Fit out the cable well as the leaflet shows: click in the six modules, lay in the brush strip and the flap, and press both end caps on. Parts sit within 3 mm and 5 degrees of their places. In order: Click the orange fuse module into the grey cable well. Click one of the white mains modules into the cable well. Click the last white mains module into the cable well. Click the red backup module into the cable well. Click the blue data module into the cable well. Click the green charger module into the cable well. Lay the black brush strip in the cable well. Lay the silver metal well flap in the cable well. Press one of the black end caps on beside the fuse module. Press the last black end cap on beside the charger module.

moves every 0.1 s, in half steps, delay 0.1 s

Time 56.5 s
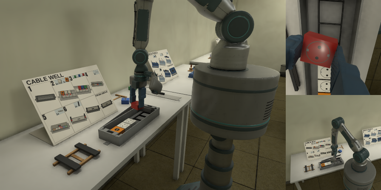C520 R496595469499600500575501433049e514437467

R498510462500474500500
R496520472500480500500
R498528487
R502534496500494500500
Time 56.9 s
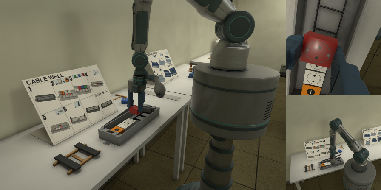C520 R495598463500600500584501445049e512439462

R504532500
R503526501
R500514500
R501508502
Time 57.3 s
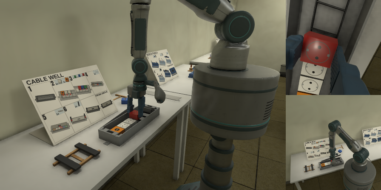C520 R495605463500600500584500446049e508446462

hold
hold
hold
R503500498
R502504496
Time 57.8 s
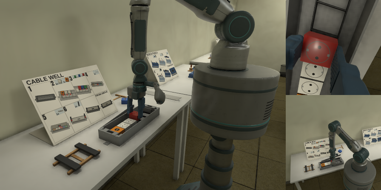C520 R495606463500600500584500446049e508447462

R501506497
R501508497
R503508498
R503508498
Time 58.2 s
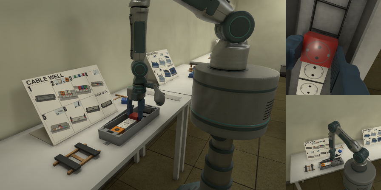C520 R495608462500600500584500446049e506449462

R503508501
R503508501
R503508501
R503508498
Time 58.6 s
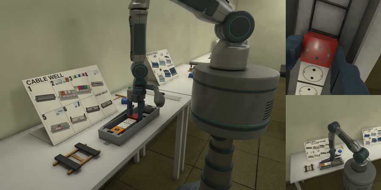C520 R495610462500600500584500446049e506451462

R505510497500498500500
R505512497
R505514497
R505518497
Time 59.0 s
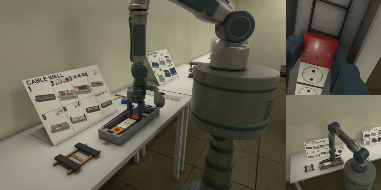C520 R495610462500600500584500446049e505451462

R507518496
R506514494
R503498498500500500500
hold
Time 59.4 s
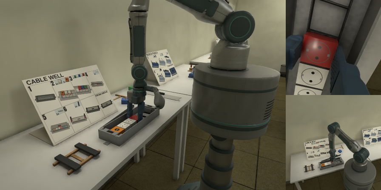C520 R495611462500600500584500446049e505452462

hold
hold
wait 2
R505498497501498502515
R507498496501498502506
